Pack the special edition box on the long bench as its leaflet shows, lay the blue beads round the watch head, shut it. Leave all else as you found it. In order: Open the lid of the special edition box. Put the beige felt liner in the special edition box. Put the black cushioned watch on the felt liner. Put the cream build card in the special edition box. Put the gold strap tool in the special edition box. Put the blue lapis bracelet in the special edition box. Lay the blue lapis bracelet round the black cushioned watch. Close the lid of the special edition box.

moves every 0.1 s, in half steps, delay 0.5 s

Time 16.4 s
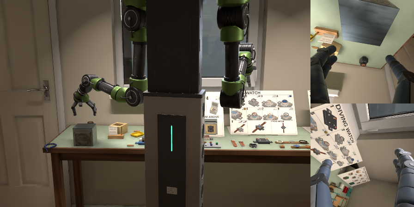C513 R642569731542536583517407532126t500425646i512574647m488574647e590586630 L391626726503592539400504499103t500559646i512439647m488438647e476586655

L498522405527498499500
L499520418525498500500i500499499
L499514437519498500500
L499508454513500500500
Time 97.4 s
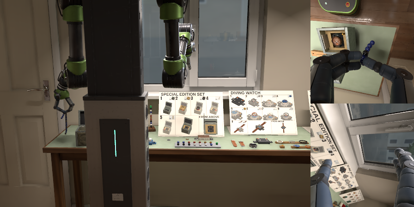C513 R553543740526536590510407535126t500425646i512574647m488574647e521561632 L365623722516599494401516502001t500510629i512491631m488491630e404561643

L494504500496518501500i500502501
Lt500497499i500502500
hold
Lm500502500
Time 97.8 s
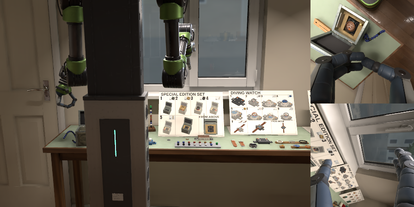C513 R552543740526536590510407535126t500425646i512574647m488574647e521561631 L369617724521598503412520457000t500507629i512496628m488495628e402560649

L499500498501504502500i500502500
L500500494501506502500
L496510489501518502500t500502500i500497501m500497501
L491524482501536504500t500510501i500489501m500490501
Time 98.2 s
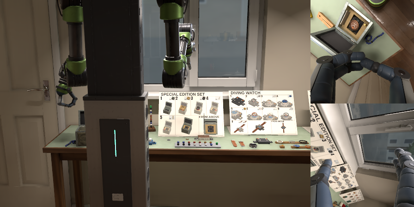C513 R553543739526536590510407534126t500425646i512574647m488574647e521561631 L370616723522597506416522450000t500505628i512496629m488496629e402560648

L486546473503558503500t500513501i500487501m500487501
L484562465504576505500t500511501i500489501m500489501
L481576458505588507500
L482584455506594506500i500497500
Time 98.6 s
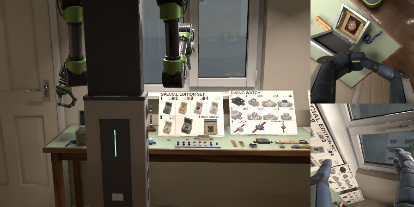C513 R552543740526536590510407535126t500425646i512574647m488574647e521561631 L370617723522598504414521454000t500505628i512497629m488496629e402560648

L483596457508594506500
L483608464508594506500
L486620471510592505500
L488624479510584503500
